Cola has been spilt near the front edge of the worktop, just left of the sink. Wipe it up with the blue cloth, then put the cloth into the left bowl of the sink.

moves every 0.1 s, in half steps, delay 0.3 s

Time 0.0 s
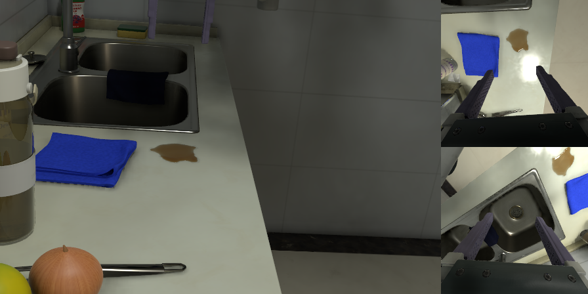C523 R482547572501600497445498417080e488505627 L484557502496600503599504511080e537509479

hold
R495500513 L494506499497504501500
R489500533e495494534 L486514497495510502500
R482500558e495494556 L478524495490518501500
R477500581e497496580 L468534492487526502500
R472500594 L462540491485532503500
R470500597 L459542492484532505500
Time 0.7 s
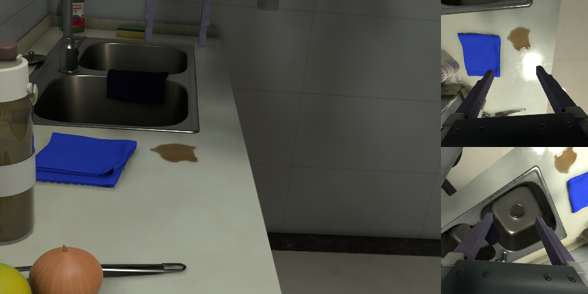C523 R481547576501600496445497417080e487505630 L482559501495600501600505506080e536509480

R471500596 L458542489484532505500
R473500592e516518568 L460540490484532505500
R476500578e514520553 L457540491481532506500
R482502558e513516539 L457542491483532507500
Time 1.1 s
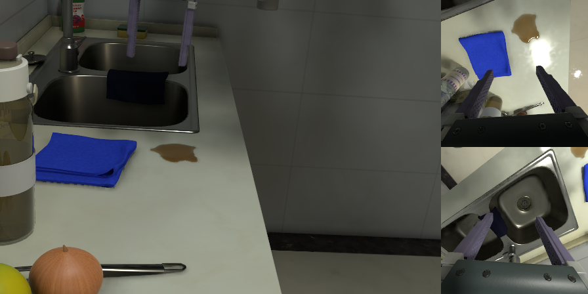C523 R475547596501600496445497417080e487505647 L475568499493599492598506484080e530512482

R491500534 L457542491484532505500
R497500514 L456544490484532505500
L455544491484532505500
L453550490484532505500
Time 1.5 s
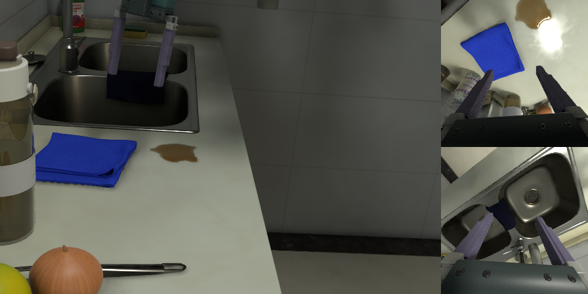C523 R470547611501600496445497417080e491508659 L466577497486597482592506460080e525515485

R500500500 L451558490484528505500
L450566491488522505500
L458560493494514503500
L469548495
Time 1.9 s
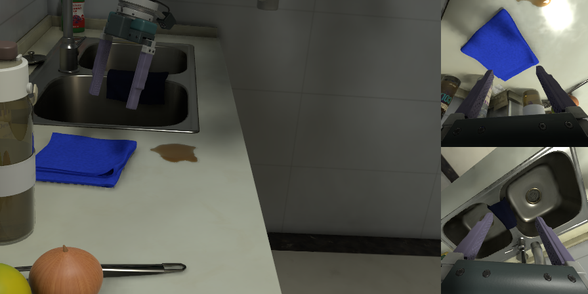C523 R470547611501600496445497417080e491508660 L456587495479594475580502440080e520520488

L481532497
hold
L498502499
hold
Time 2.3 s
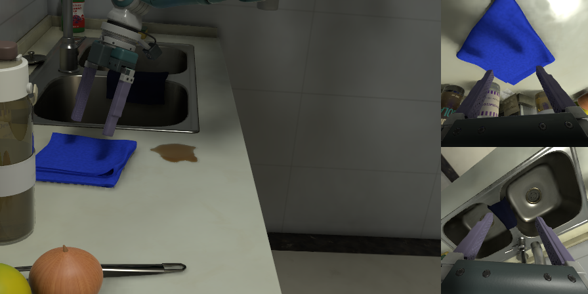C523 R470547612501600497445498417080e491508660 L448599494476593473574500433080e514526494

hold
L500508500
L500522500
L500532500
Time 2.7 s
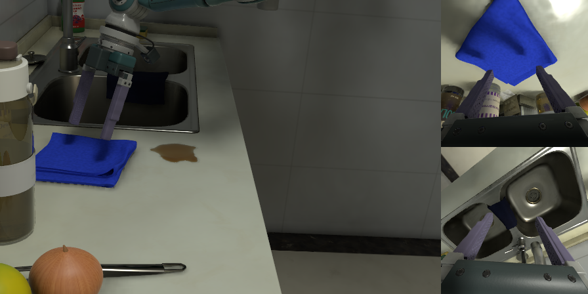C523 R470547611501600497445498417080e491508660 L448599493475593473574500433080e513527495

L500534500
L500532500
L500532500
L500532500
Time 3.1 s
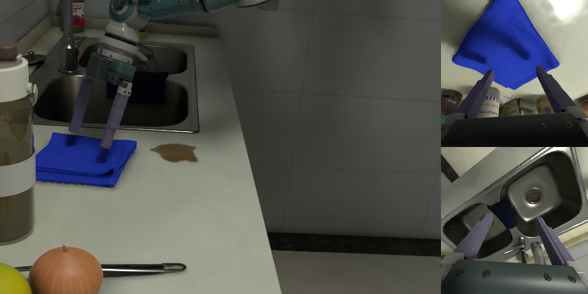C523 R470547611501600497445498417080e491508660 L448604493475593472575500433080e513529497

L500532500
L500526500
L500516500
hold
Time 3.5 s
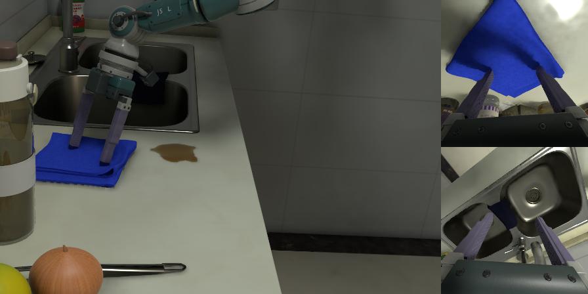C523 R470547611501600497445498417080e491508660 L447611493475593473575500433080e512532499

L504508502
L504506502
hold
L504506502
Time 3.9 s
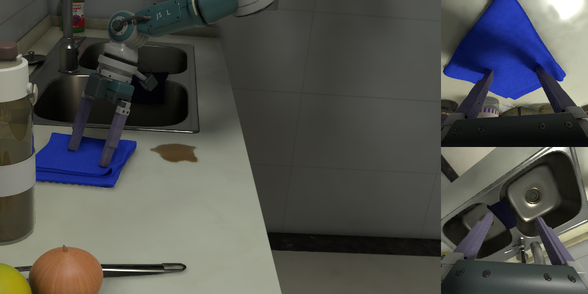C523 R470547611501600496445497417080e491508660 L447612493475593472575500433080e512533501

hold
hold
L504506502500500500490
L504506502500500500490
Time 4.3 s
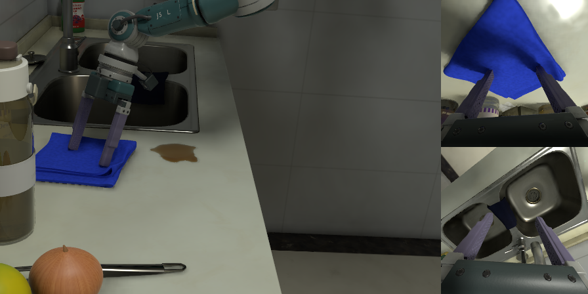C523 R470547611501600496445497417080e491508660 L447612493475593472574500433080e512533500

L504506502501500498490
L504506502501500498490
L504506502500500500490
L504506502500500500490
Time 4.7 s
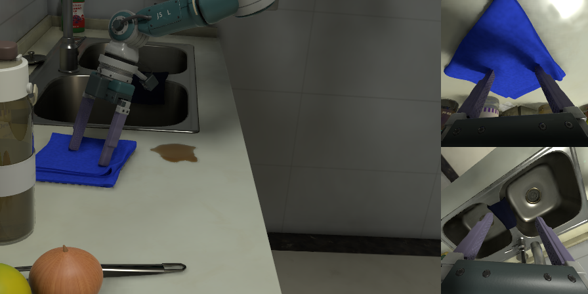C523 R470547611501600496445497417080e491508660 L447612493475593472574500433072e512533500

L504506502501500498490
L504506502501500498490
L504506502500500500490
L504506502500500500490
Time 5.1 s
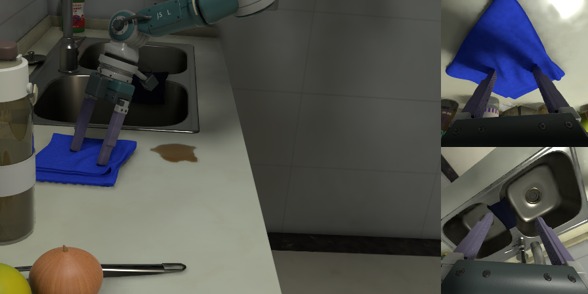C523 R470547611501600496445497417080e491508660 L447612493475593472574500433064e512533500

L504506500501500498490
L504506500501500498490
L502506501501500498490
L502506501500500500490
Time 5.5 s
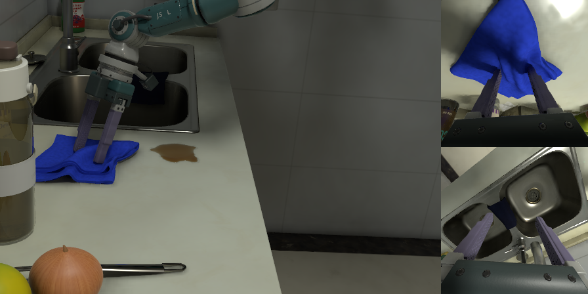C523 R470547611501600496445497417080e491508660 L447612493475593472574500433045e512533500

L504506502500500500490
L504506500500500500490
L504506500501500498490
L504506502501500498490
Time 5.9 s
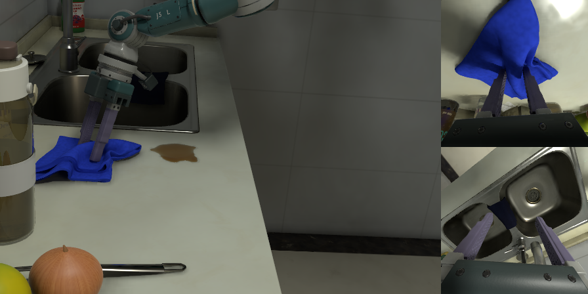C523 R470547611501600496445497417080e491508660 L447612493475593472574500433027e512533500

L504506502501500498492
L504506502500500500493
L505502503500498500494
L509486505501498498494
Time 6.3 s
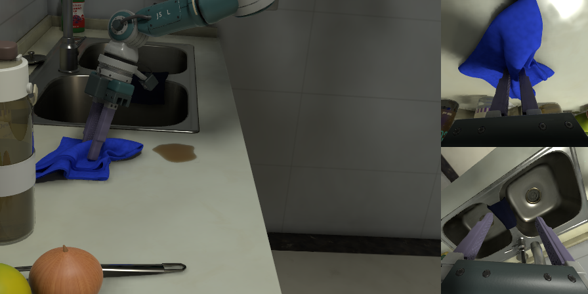C523 R470547611501600496445497417080e491508660 L447612493475593472574500433013e512533500

L514462508501500498494
L518434510
L527418512502498501500
L543424521506492501500
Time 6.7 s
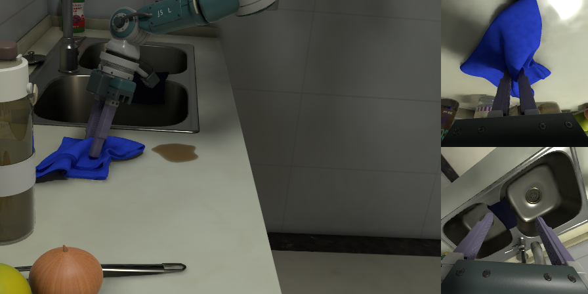C523 R470547612501600497445498417080e491508660 L448610494475593472575500433012e512533499

L563438531512484504500
L576458541515478506500
L584480546518474505500
L587498549519472506500
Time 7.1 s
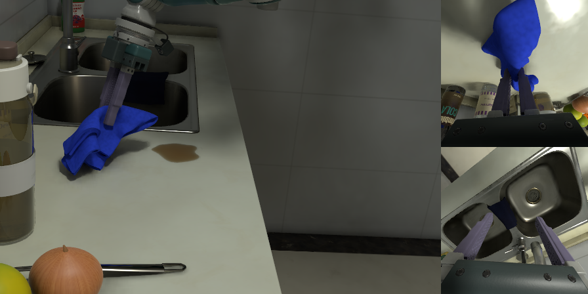C523 R470547611501600496445497417080e491508660 L455594498474593474577503436012e518526491

L586514547519472506500
L577536542516476504500
L563556534512484502500e521508495
L540566524508492502500
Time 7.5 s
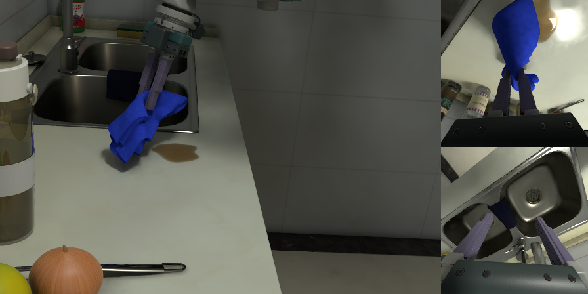C523 R470547611501600496445498417080e491508660 L472591507473594481586514451012e529523484

L522564514
L511552506
L504534502
L500516500
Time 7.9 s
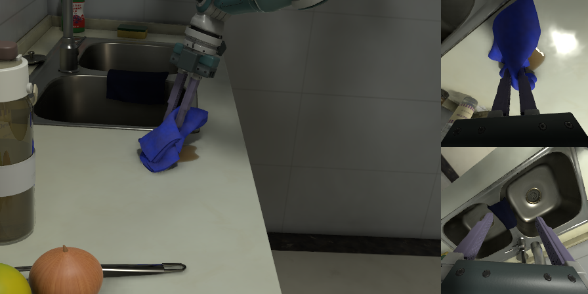C523 R470547611501600497445498417080e491508660 L484603513473595485590519461011e534525483

L500506500
hold
hold
L504502500
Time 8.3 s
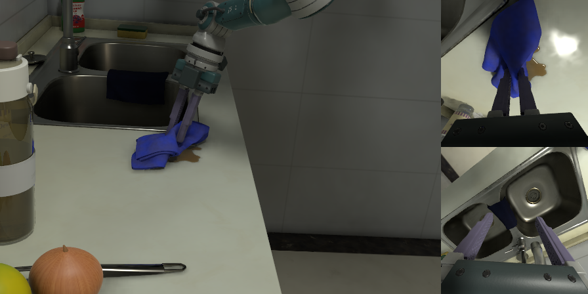C523 R470547611501600497445498417080e491508660 L484609514473595485590520461011e533528484

L521504502
L537508499
L537504477
L526502452
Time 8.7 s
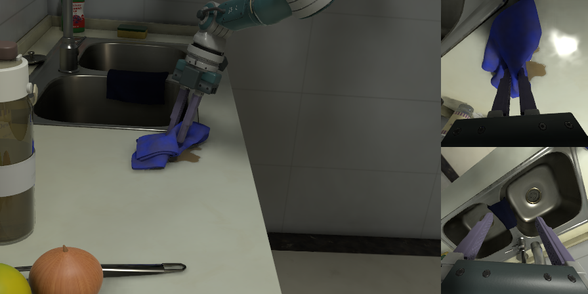C523 R470547611501600497445497417080e491508660 L485609514473595485590520461011e534528484

L497502442
L469502447
L446502466
L434502487
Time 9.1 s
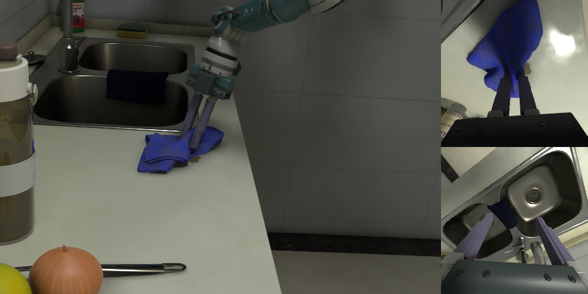C523 R470547611501600496445497417080e491508660 L491609508473595485590520461012e539525481

L433502514
L442502537
L459502555
L477502563
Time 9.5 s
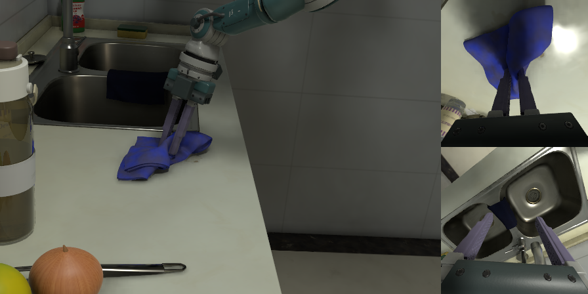C523 R470547611501600497445498417080e491508660 L480610502473595485590519461011e537525482

L501502566
L521504566
L542504557
L555504541
